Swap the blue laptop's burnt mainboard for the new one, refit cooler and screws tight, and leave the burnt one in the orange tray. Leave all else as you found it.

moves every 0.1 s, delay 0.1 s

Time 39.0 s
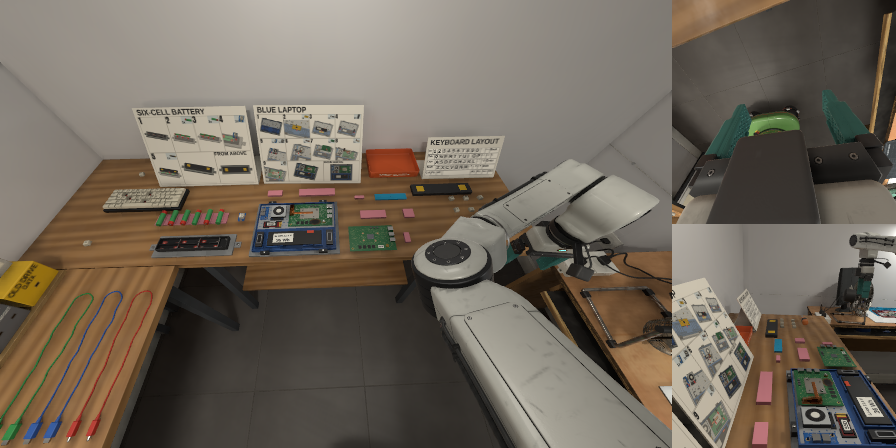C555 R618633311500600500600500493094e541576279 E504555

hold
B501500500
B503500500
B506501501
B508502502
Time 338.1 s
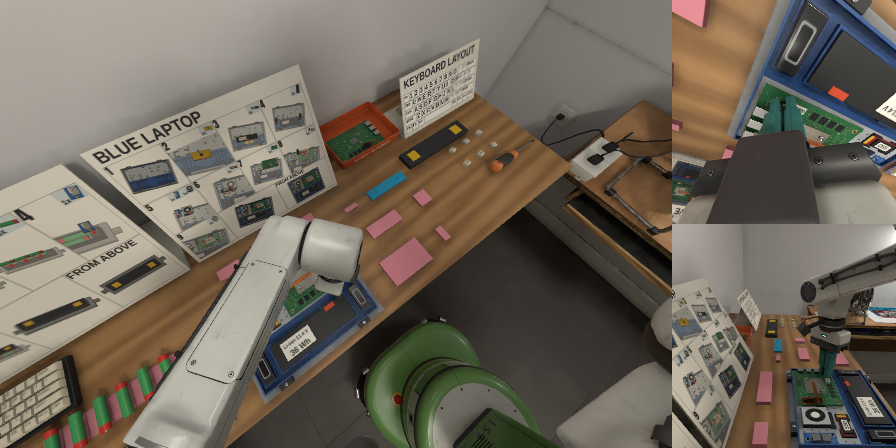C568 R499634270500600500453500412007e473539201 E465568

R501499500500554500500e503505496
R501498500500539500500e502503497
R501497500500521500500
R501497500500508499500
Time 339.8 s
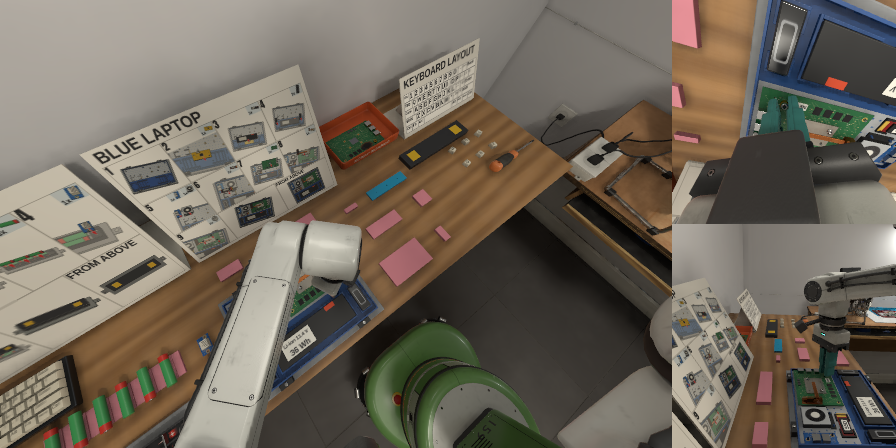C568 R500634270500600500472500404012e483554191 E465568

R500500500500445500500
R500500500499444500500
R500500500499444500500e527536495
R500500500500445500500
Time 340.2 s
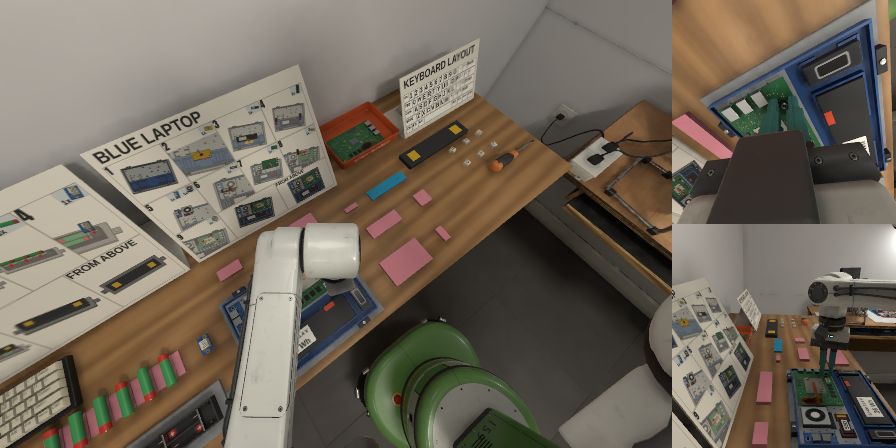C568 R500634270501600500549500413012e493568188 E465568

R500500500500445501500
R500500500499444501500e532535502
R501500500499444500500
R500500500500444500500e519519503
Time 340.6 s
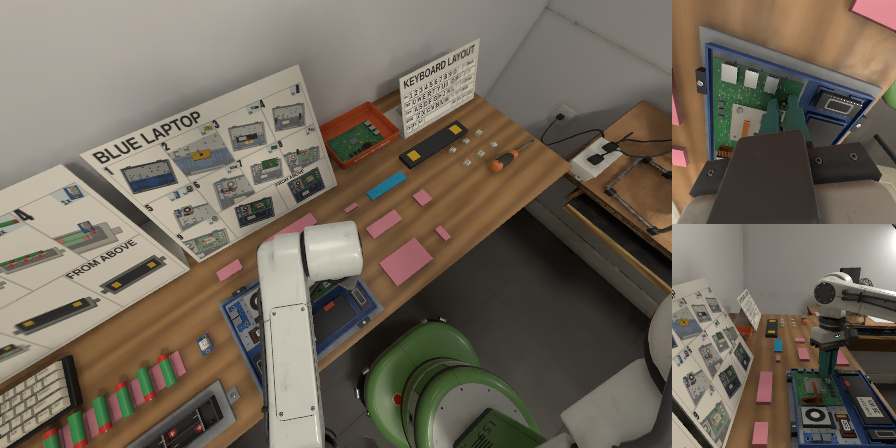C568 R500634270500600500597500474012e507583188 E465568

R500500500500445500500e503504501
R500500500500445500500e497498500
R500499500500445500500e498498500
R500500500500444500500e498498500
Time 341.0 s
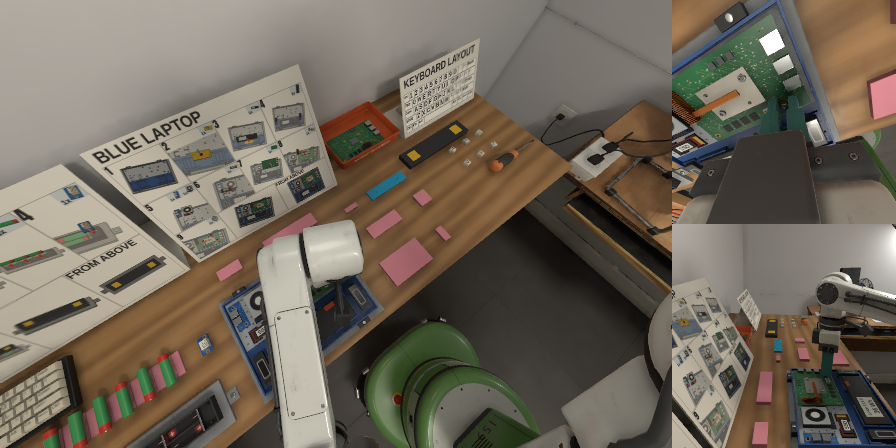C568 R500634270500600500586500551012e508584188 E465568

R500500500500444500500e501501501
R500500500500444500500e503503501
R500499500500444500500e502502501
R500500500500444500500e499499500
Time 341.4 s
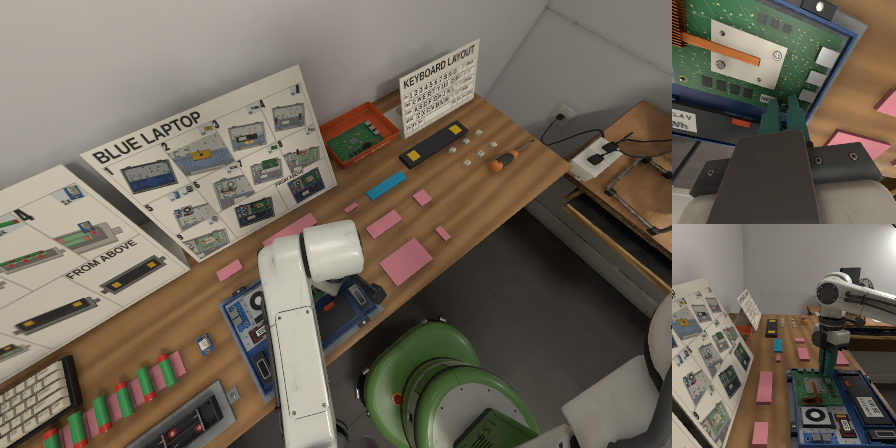C568 R499634270500600500524500597012e508584188 E465568

R501500500500445500500e498498500
R501500500500445500500e499499500
R500500500500446500500e502502500
R500500500500448500500e501501500
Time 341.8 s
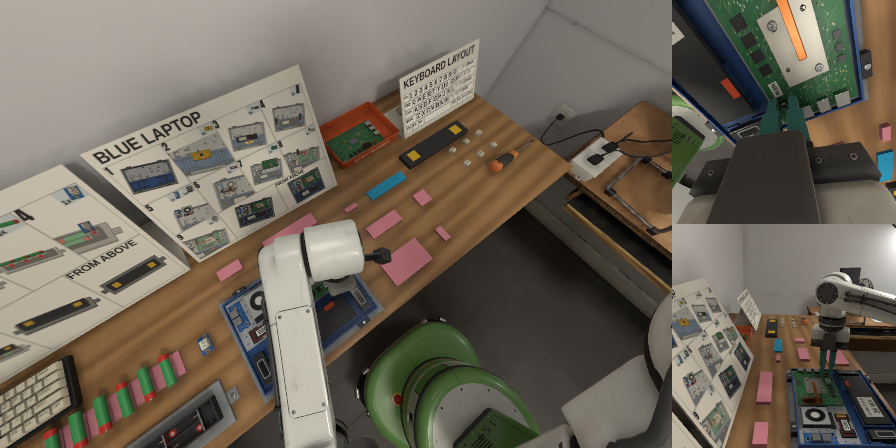C568 R500634270500600500448500586012e508584188 E465568

R500501500500452500500e504503500
R500502500500459500500
R500501500500474500500
hold
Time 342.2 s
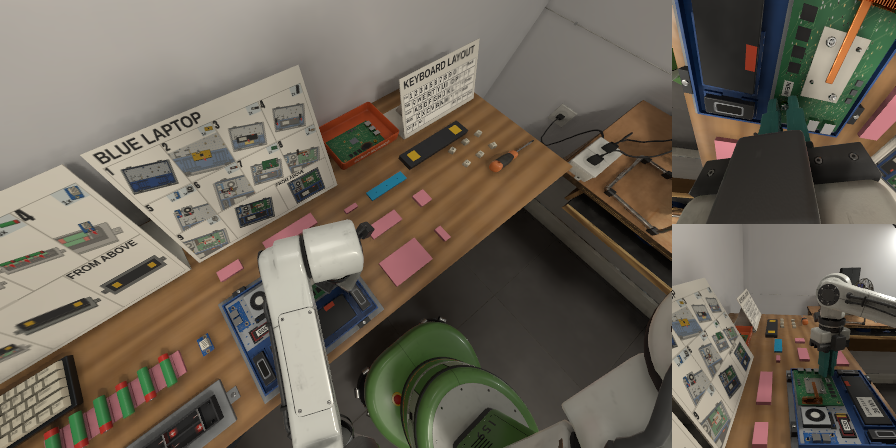C568 R500635270500600500410500544012e512588189 E465568

hold
hold
R500500500500500500488
hold
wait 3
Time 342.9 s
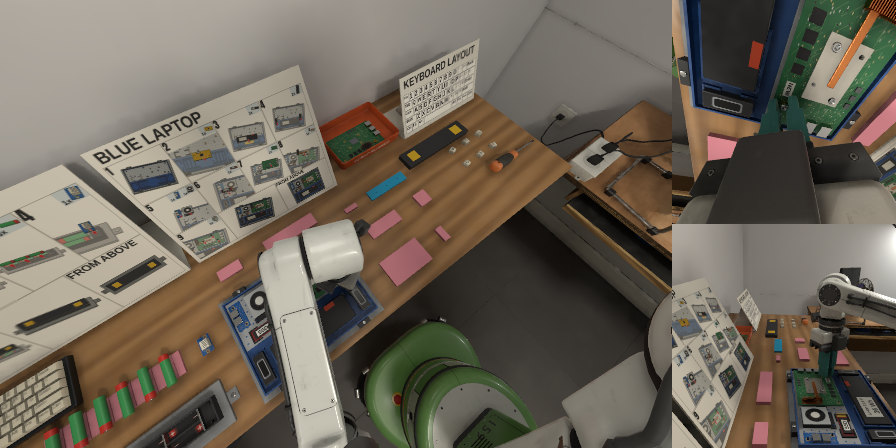C568 R499635270500600500410500543011e512588189 E465568

hold
hold
hold
R500500500500513500500
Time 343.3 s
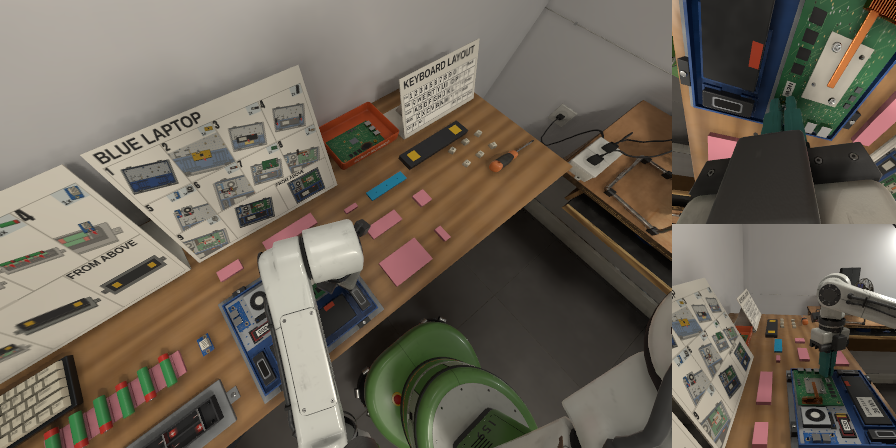C568 R500635270500600500410500543007e512588189 E465568

R500500500500535500500
R501500500500552500500e465466494
R501500500500558500500
R501500500500559500500
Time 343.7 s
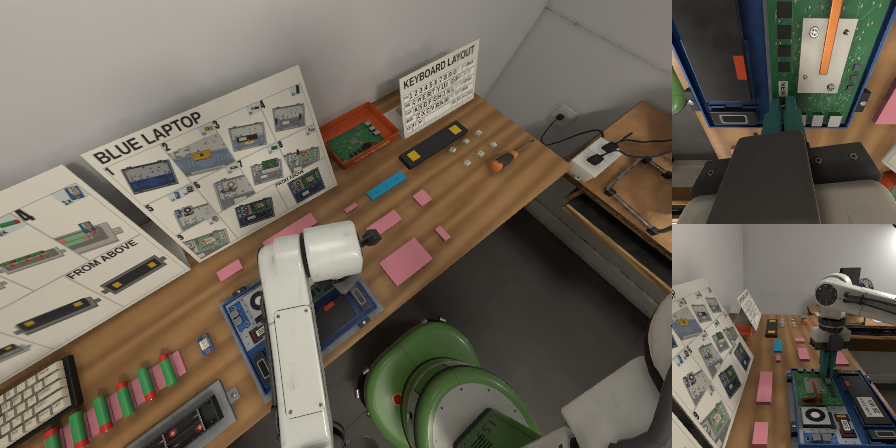C568 R500635270500600500444500583007e501577187 E465568

R501500500500558500500
R501500500500558500500
R501500500500559500500
R501500500499559500500
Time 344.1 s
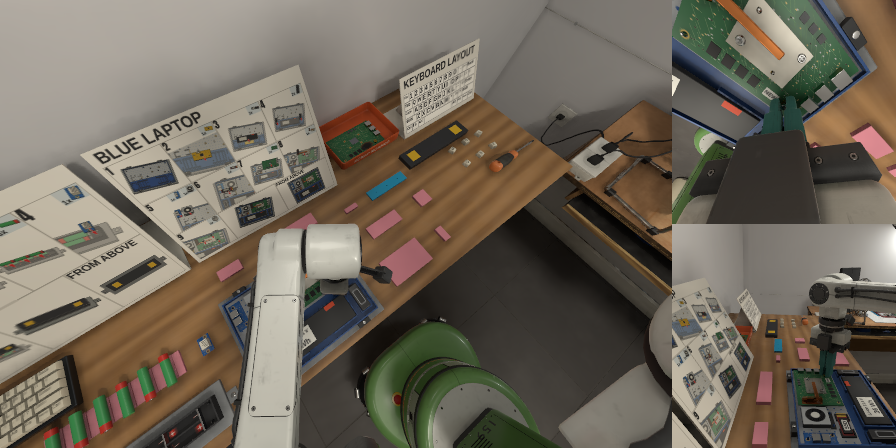C568 R500635270500600500523500597007e488562189 E465568

R500500500499558500500e471462516
R500500500500558500500
R500500500500558500500
R501500500500559500500
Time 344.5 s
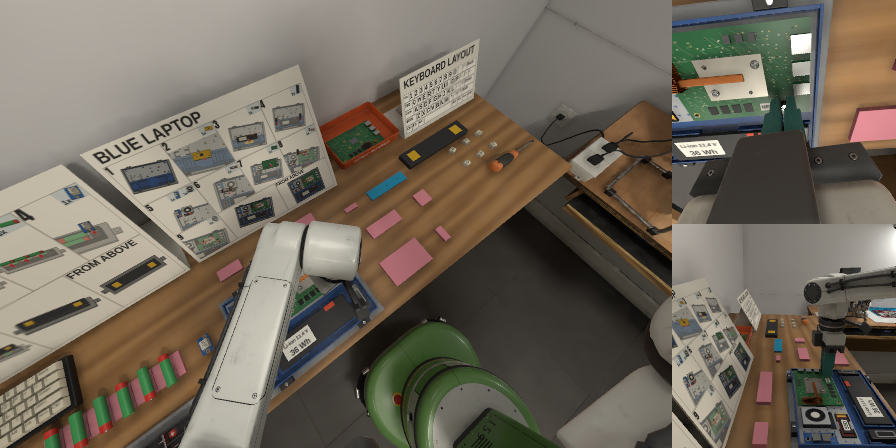C568 R499635270500600500588500548007e478547196 E465568

R500500500499559500500e483473519
R500500500500559500500e492486509
R500500500500558500500e498496503
R500500500500558500500e500500501
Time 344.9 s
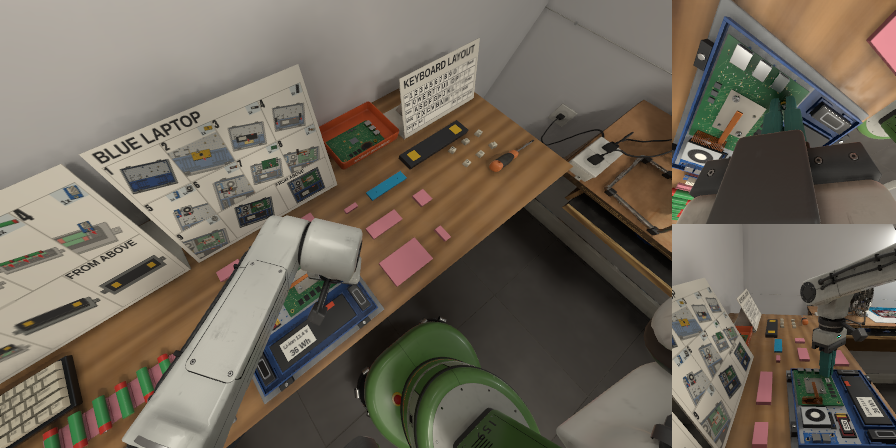C568 R499634270500600500594500466007e473539200 E465568

R501500500500558500500e500501501
R501500500500559500500e501503498
R500500500500559500500e501502499
R500500500500559500500e501502498
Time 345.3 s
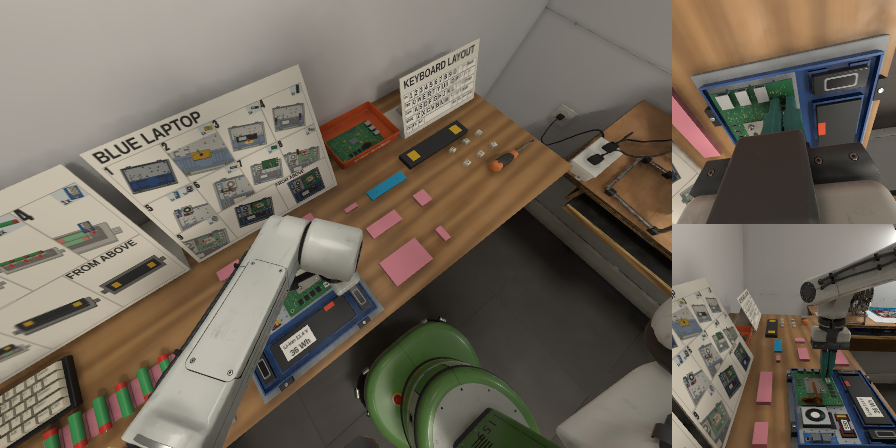C568 R500635270500600500538500408007e473540200 E465568

R500500500500558500500e500500500
R500500500500558500500e499498500
R500500500500559500500e499498500
R501500500500559500500e501502498
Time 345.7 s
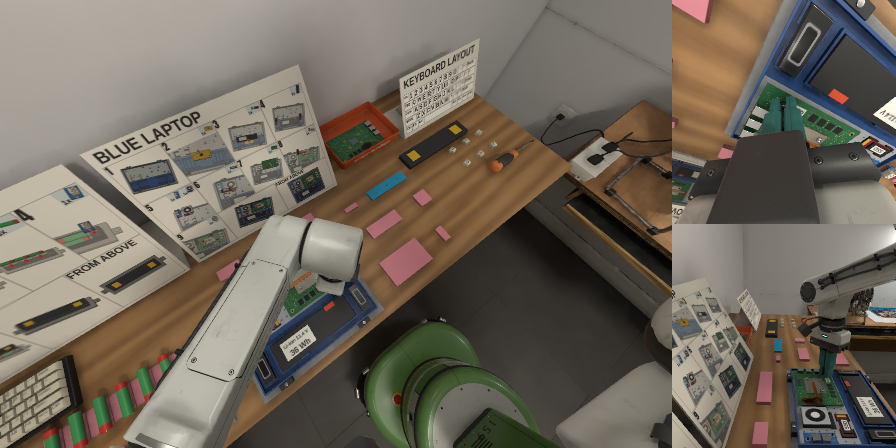C568 R499635270500600500457500410007e473539201 E465568

R501500500500559500500e501502498
R500500500500546499500e502503498
R500500500500524499500
hold
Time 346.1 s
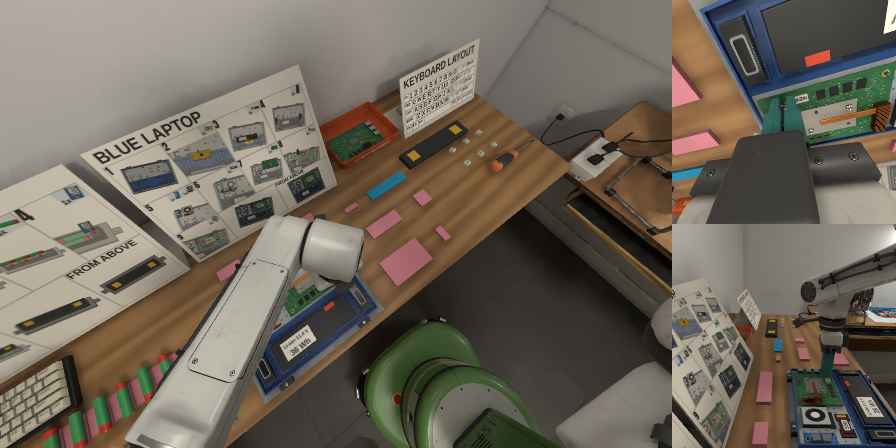C568 R499635270500600500408500460007e474540200 E465568

hold
hold
R501500500500500500514
R501500500500500500505
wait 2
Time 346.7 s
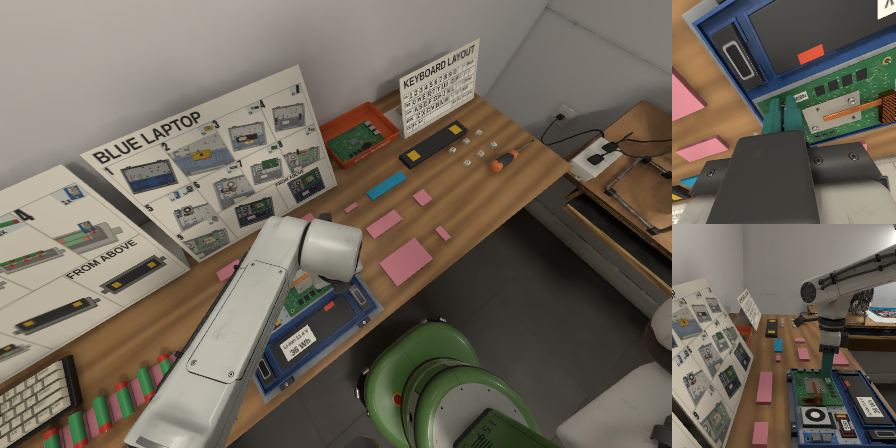C568 R500635270500600500408500462007e474540200 E465568

R500500500
hold
R500499500500493500500
R500498500500480500500
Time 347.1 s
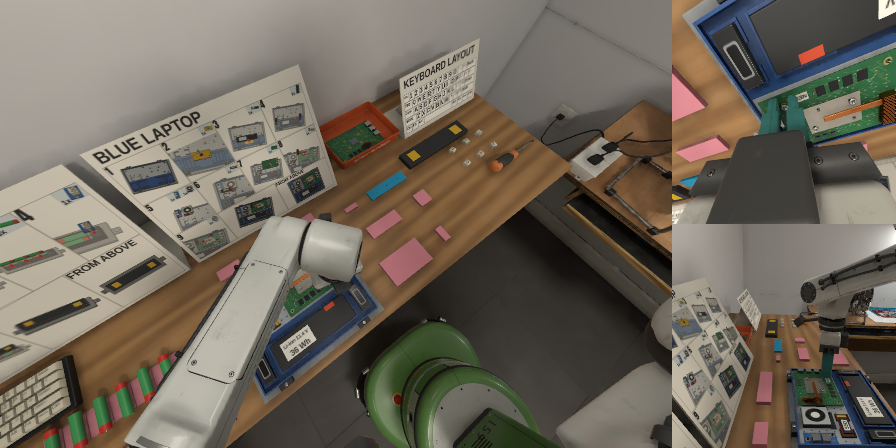C568 R500635270500600500408500461012e474540200 E465568

R500498500500467500500e512520486
R500498500500460501500
R500499500500455501500
R500499500500450500500
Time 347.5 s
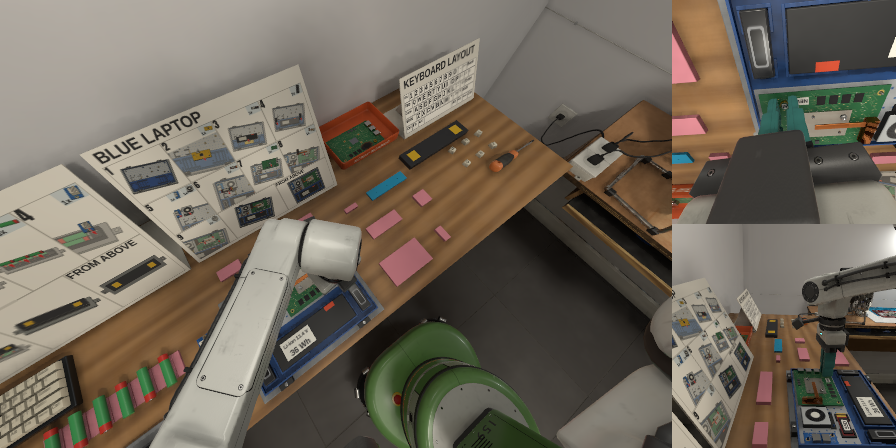C568 R500634270500600500436500423012e479549194 E465568

R500500500500447500500e523534485
R500500500500445500500
R501500500500445500500
R500500500500445500500
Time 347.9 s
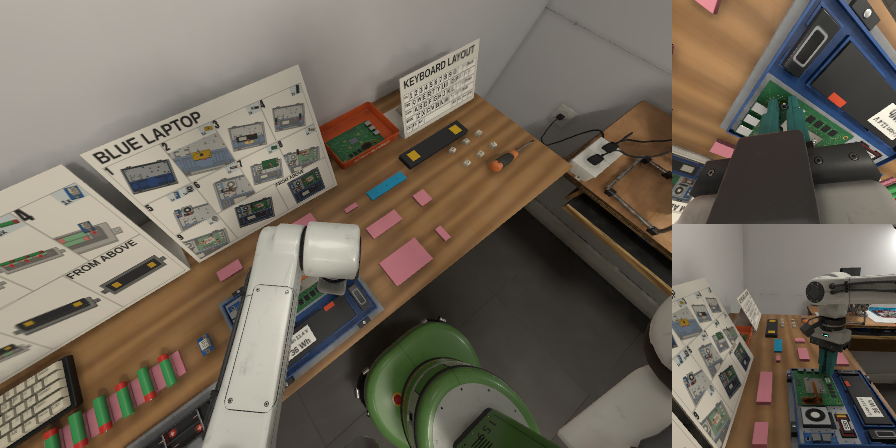C568 R500634270500600500507500400012e489563188 E465568

R500500500500446500500e528535495
R500500500499445500500
R501500500499445500500
R500500500500445501500e533535503
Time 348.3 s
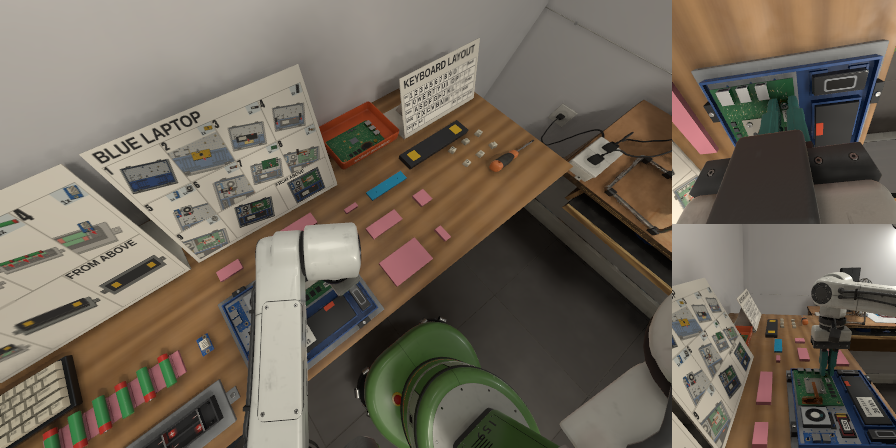C568 R500634270501600500576500435012e501577187 E465568

R500500500500445501500e526526503
R500500500500445500500e511511503
R500500500499446500500e499500501
R500500500500446500500e497498501
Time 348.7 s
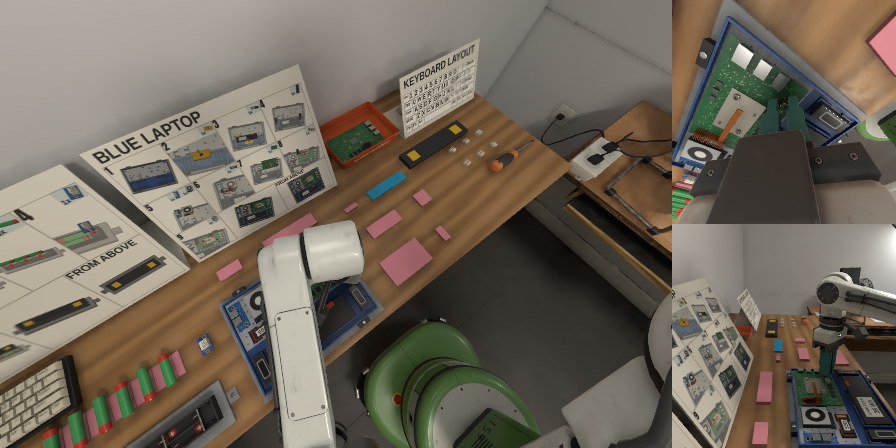C568 R500634270500600500600500507012e507583188 E465568

R500500500500445500500e501501501
R500500500500445500500e502502501
R500499500500445500500e500500501
R500499500500445500500e498498500
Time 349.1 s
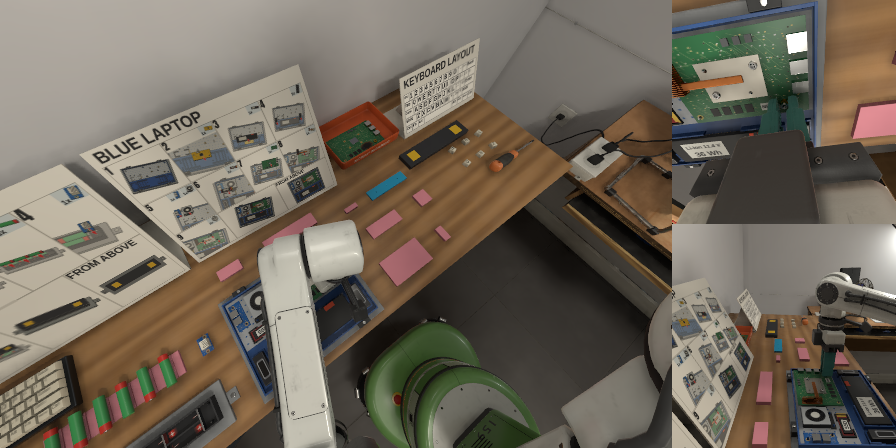C568 R499634270500600500566500575012e508584188 E465568

R500500500500445500500e502502500
R500500500500445500500e504504500
R501500500500445500500e502502500
R500499500500445500500e499499499
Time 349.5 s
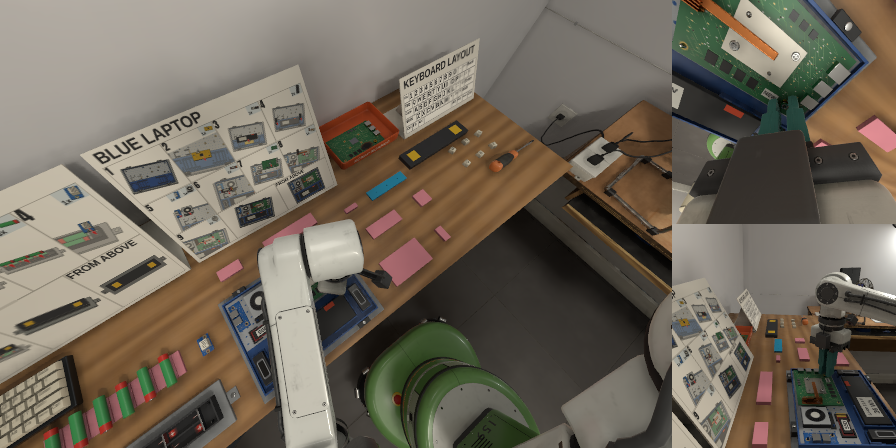C568 R499634270500600500493500600012e508585188 E465568

R500500500500447500500e498498499
R500501500501451500500e501500499
R500501500500457500500e505504500
R500501500500462500500
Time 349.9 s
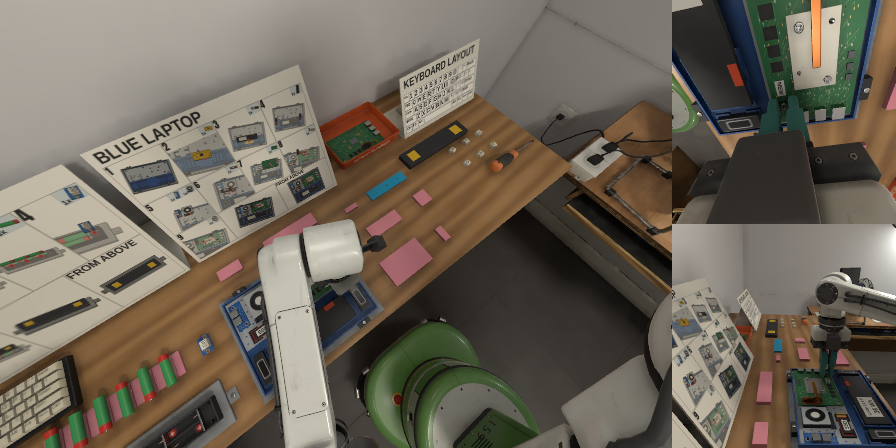C568 R500634270500600500428500570012e509585188 E465568

R500501500500472500500
R501501500500486500500
hold
hold
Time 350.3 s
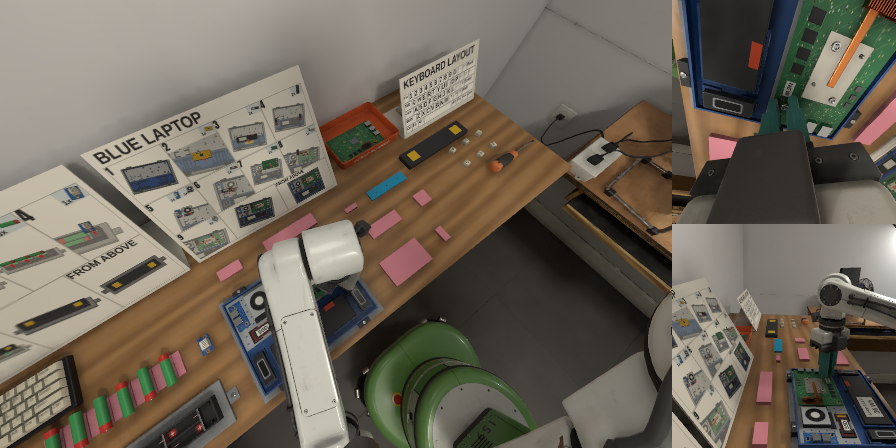C568 R500635270500600500410500543012e513589189 E465568

hold
R500500500500500500488
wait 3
R500499500
hold
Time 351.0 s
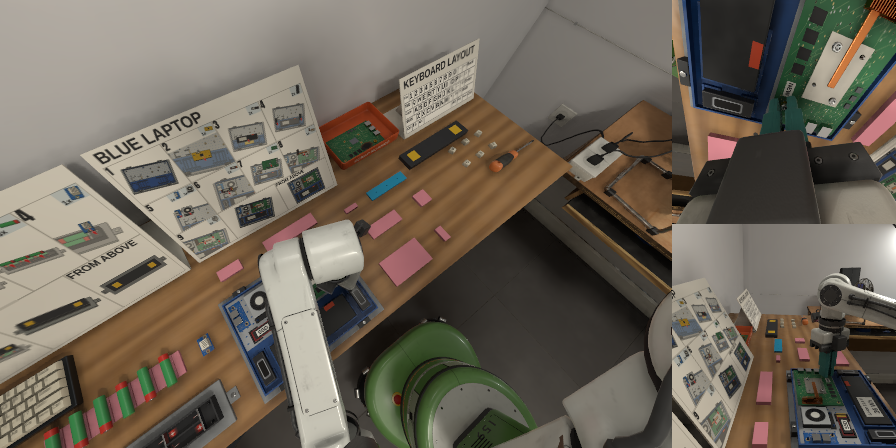C568 R500635270500600500410500543008e513589189 E465568

hold
hold
R500500500500513500500
R500500500500535500500e475477494
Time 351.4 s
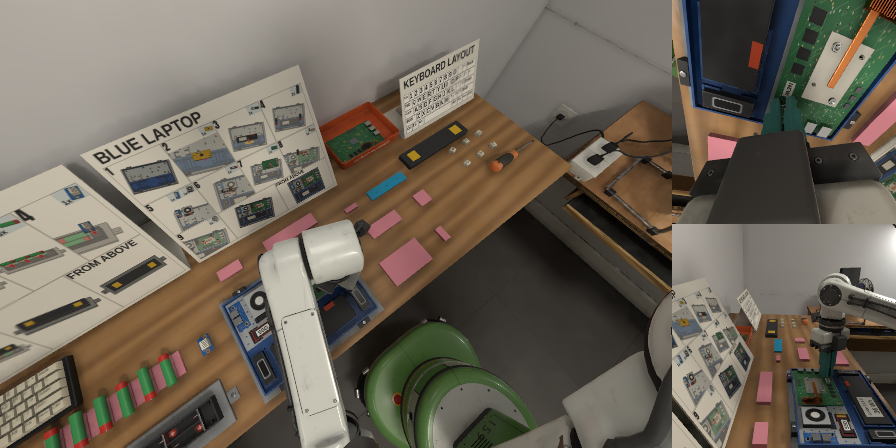C568 R499635270500600500413500549007e512588189 E465568

R500500500500552500500
R500500500500558500500
R500500500500558500500
R500500500500558500500
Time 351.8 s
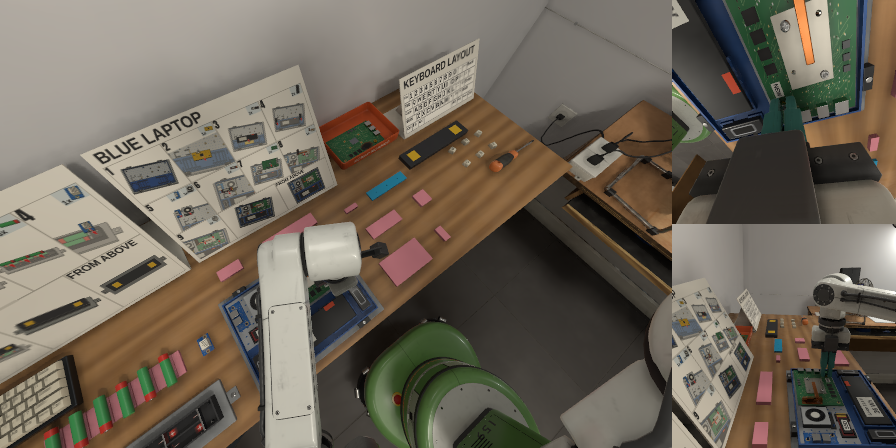C568 R499635270500600500472500596007e498574187 E465568

R500500500500558501500e466461506
R500500500500559501500
R500500500500559500500
R500500500500558500500
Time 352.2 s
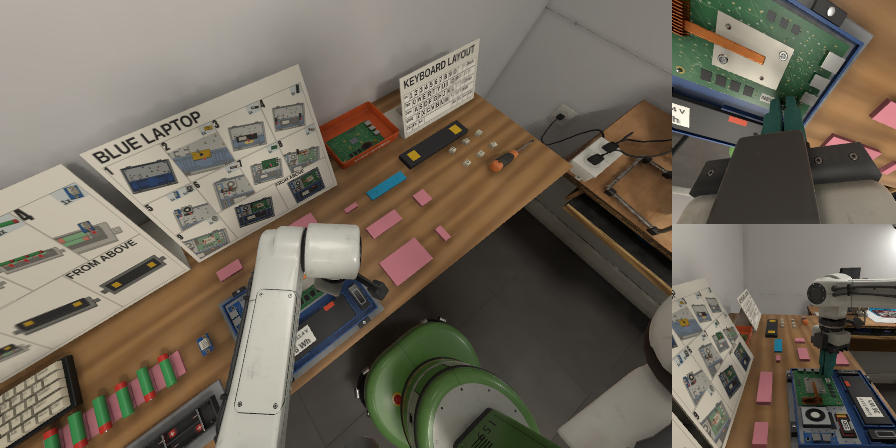C568 R499635270500600500553500585007e485558190 E465568

R500500500500558500500
R500500500500559500500
R500500500500559501500
R500500500500558501500e483472520
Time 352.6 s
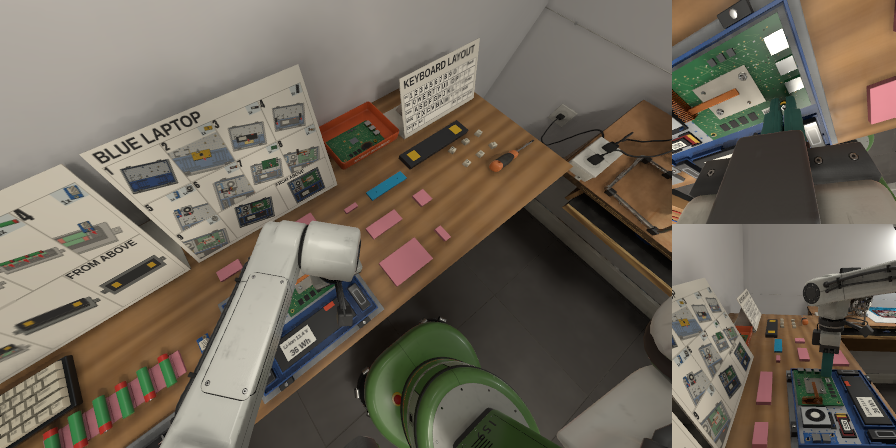C568 R499635270500600500598500518007e476544197 E465568

R500500500500558501500e489481514
R500500500499559500500e495493507
R500500500500559500500e499498502
R500500500500558500500e501502498
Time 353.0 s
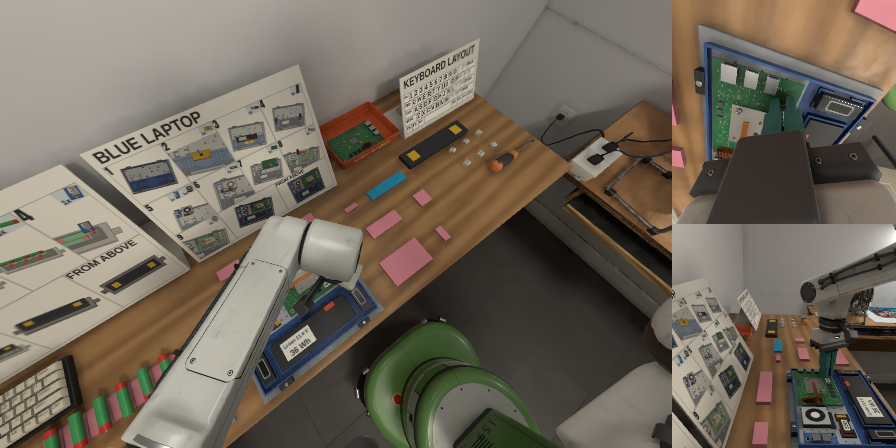C568 R499635270500600500579500439007e473539201 E465568

R500500500500558500500e501502499
R500500500500559500500e502504498
R500500500500559500500e500500500
R500500500500559500500e499498501
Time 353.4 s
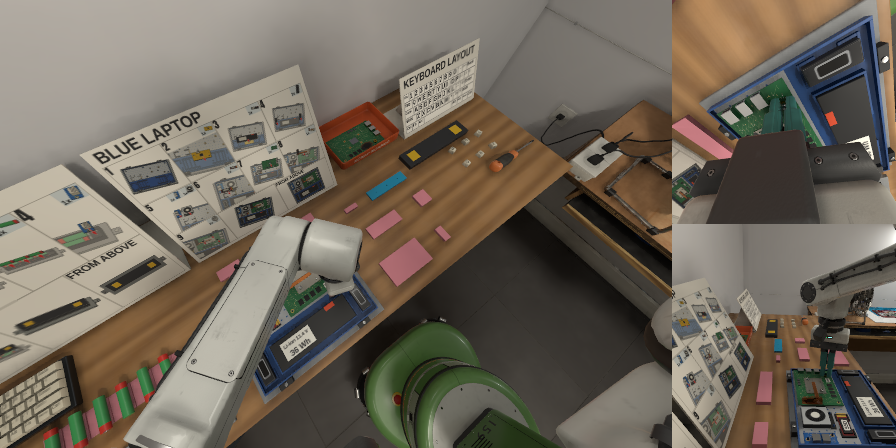C568 R499635270500600500508500400007e474540200 E465568

R500500500500559500500e499498501
R500500500500558500500e501502498
R500500500500558500500e501502499
R500500500500559500500e501502498
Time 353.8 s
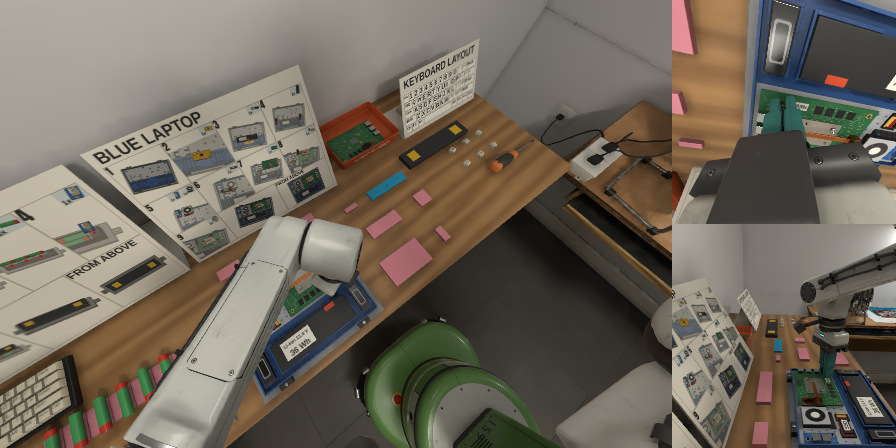C568 R499635270500600500432500427007e473540200 E465568

R500500500500547500500e502504496
R500500500500524500500
hold
hold
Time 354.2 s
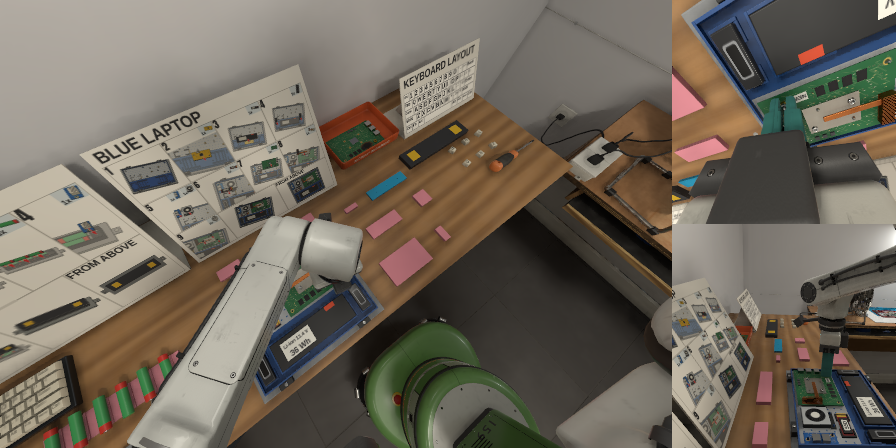C568 R499635270500600500408500462007e474541200 E465568

R500500500500500500515
R500500500500500500505
hold
hold
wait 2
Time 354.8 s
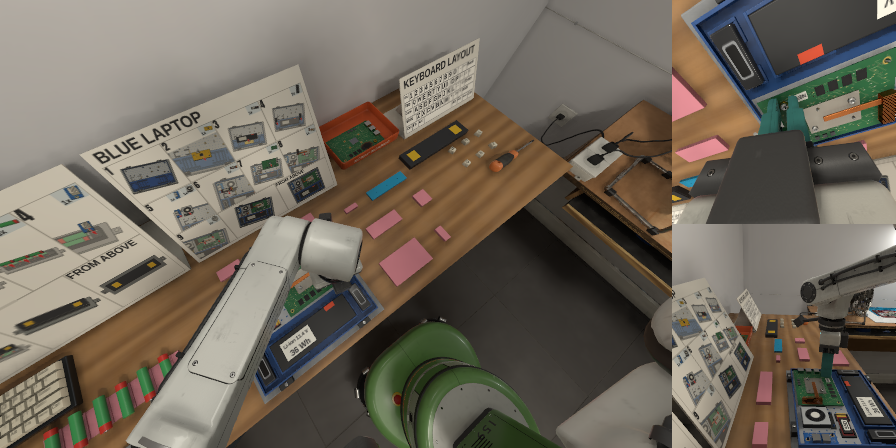C568 R499635270500600500408500462020e474541200 E465568

hold
hold
R501499500500498500500
R501498500500488500500
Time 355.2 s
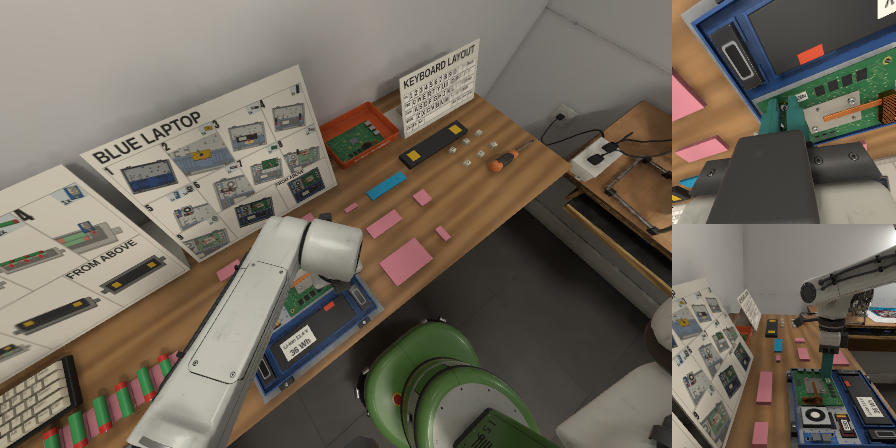C568 R500635270500600500408500461012e474541200 E465568

R500498500500476500500e509515489
R500498500500467500500
R500498500500462500500
R500499500500455500500
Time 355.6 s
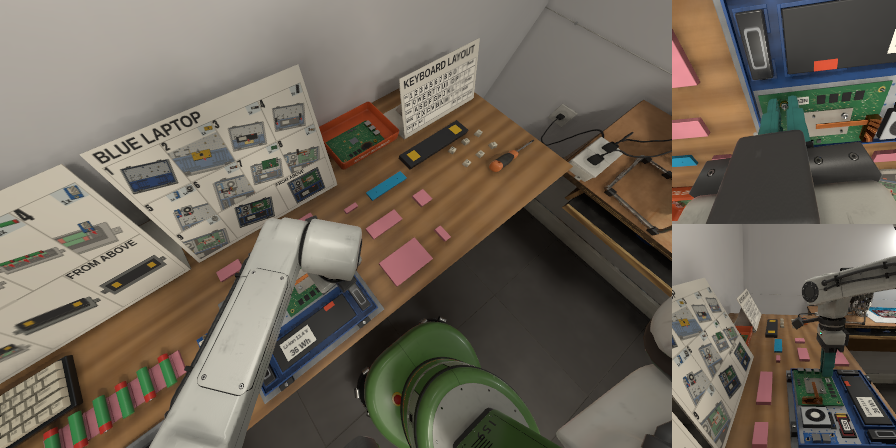C568 R500634270500600500432500426012e478548195 E465568

R500500500500448500500e521532484
R500500500500444501500
R500500500500444501500
R500499500500444500500e528536491
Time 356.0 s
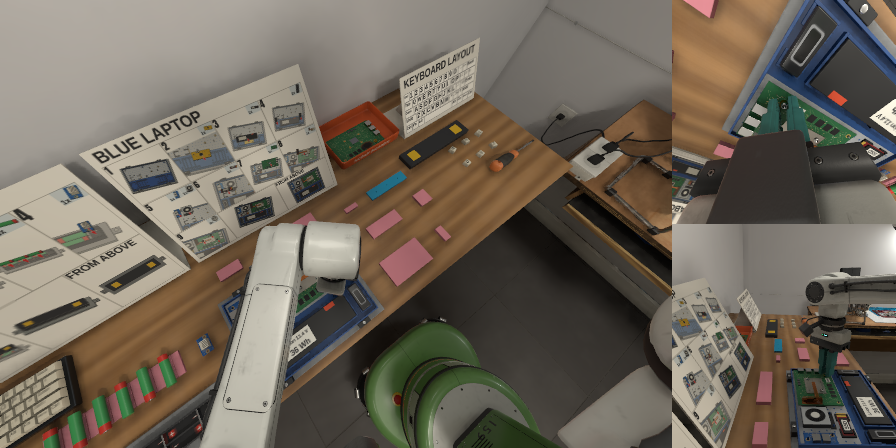C568 R500634270500600500502500400012e487561189 E465568

R500500500500443500500
R501500500500443500500
R501500500500444500500e531535499
R500500500499444500500
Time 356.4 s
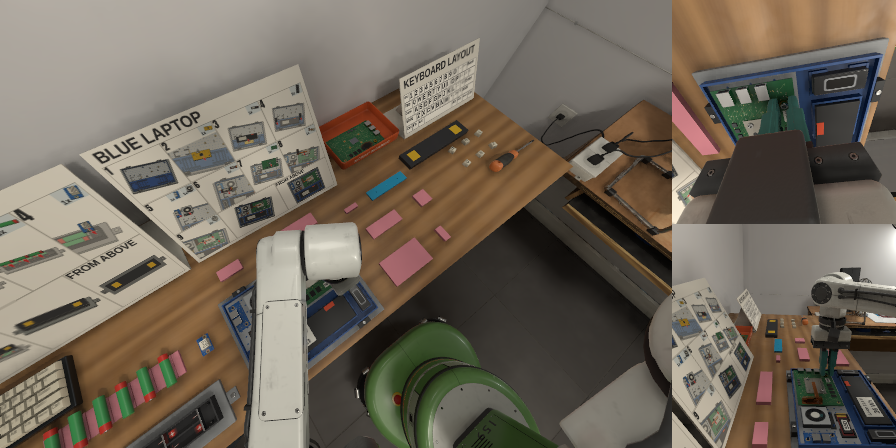C568 R500634270500600501574500433012e500576187 E465568

R500500500499443500500e526528504
R500500500500443500500e513513503
R500500500500443501500e508508501
R500500500500444500500e504505502
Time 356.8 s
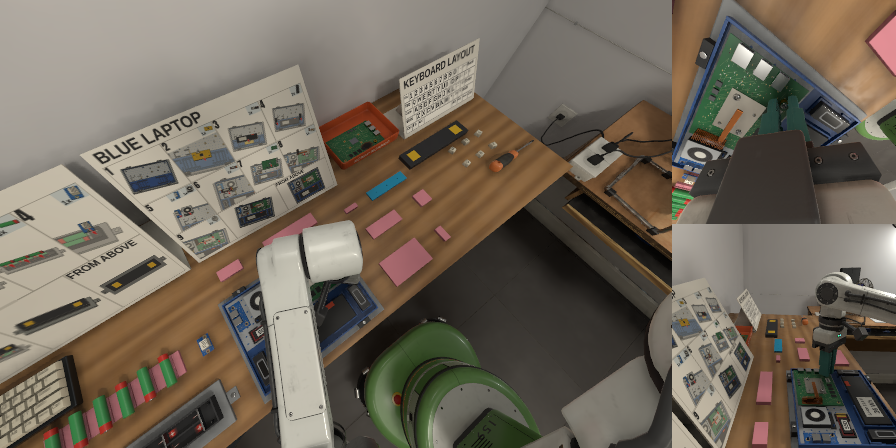C568 R499634270500600500600500508012e508584188 E465568

R500500500500444500500e502502501
R500500499500443500500e499499500
R500500500500443500500e499499500
R500499500500443500500e498499501
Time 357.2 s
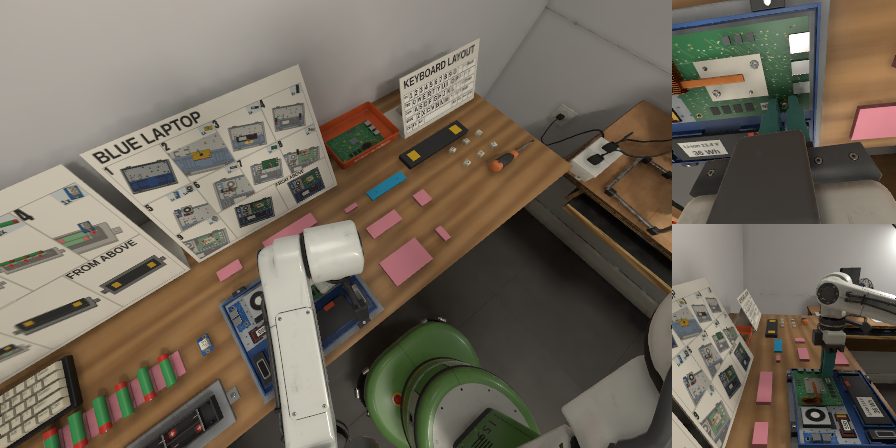C568 R500634270500600500563500578012e508584188 E465568

R500499500500443500500e499499500
R500500500500443500500e499499500
R500500500500443500500e499499500
R500500500500444500500e499499500
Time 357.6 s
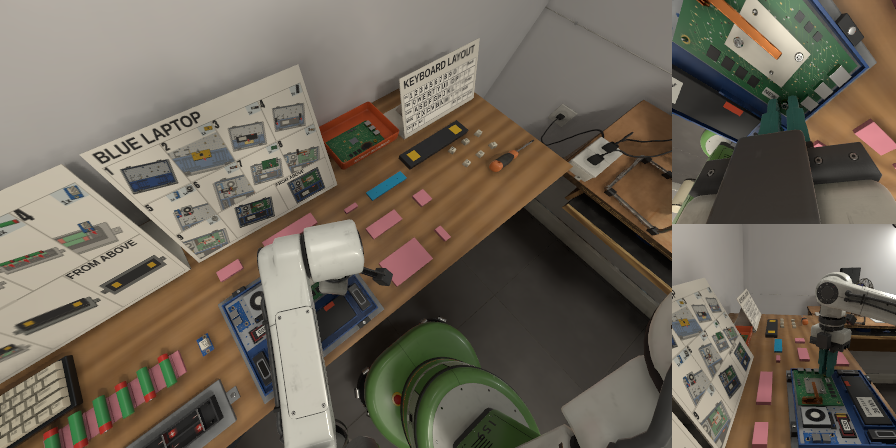C568 R499634270500600500487500599012e508584188 E465568

R501500500500445500500e502502500
R500500500500451500500e503503500
R500501500501458500500e506505500
R500502500501464500500
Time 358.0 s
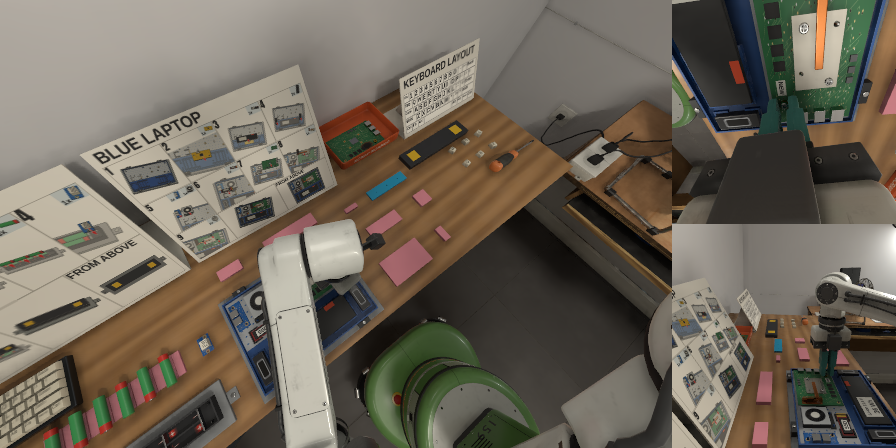C568 R499634270500600500426500567012e509585188 E465568

R501502500500470500500
R500501500500482500500
R500500500500493500500
hold
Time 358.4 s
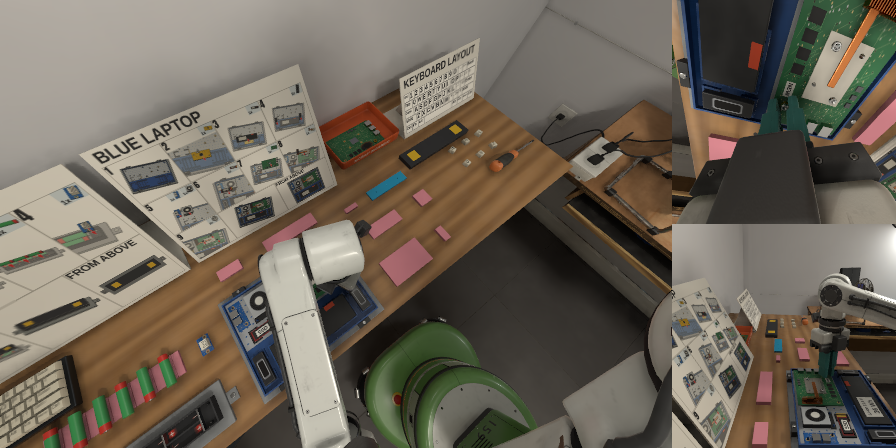C568 R500635270500600500410500543012e514589189 E465568

hold
hold
R500499500500500500488
hold
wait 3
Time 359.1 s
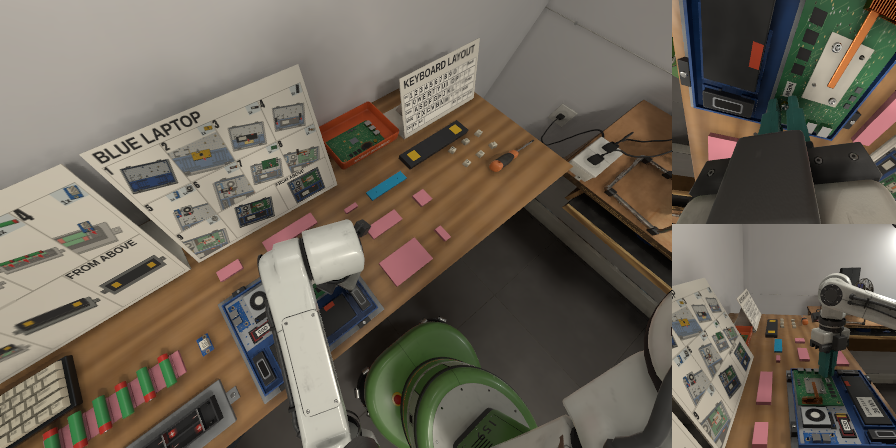C568 R499634270500600500410500543009e514589189 E465568

hold
R500500500500513500500
R500500500500535500500e475477494
R500500500500552500500
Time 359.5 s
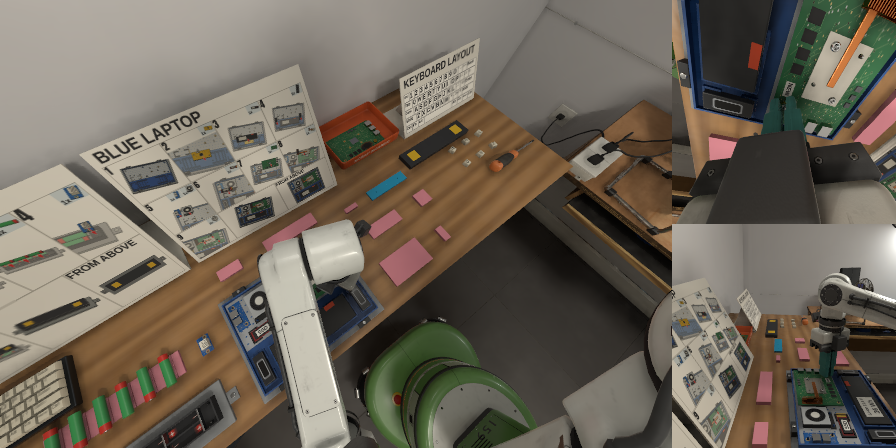C568 R499634270500600500416500554007e510586188 E465568

R500500500500557500500
R500500500500558500500
R500500500500559500500
R501500500499559500500e466462507
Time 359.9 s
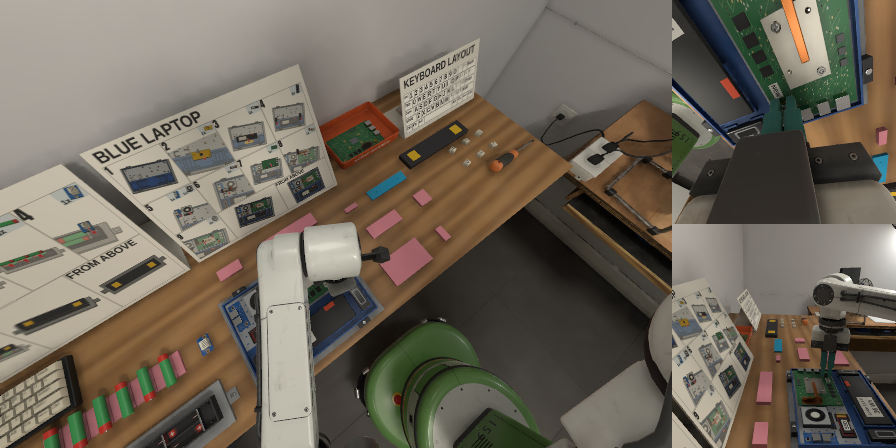C568 R499634270500600501482500598007e495571187 E465568

R501500500499558501500
R501500500500558500500
R501500500500559500500
R501500500500559500500e474463516
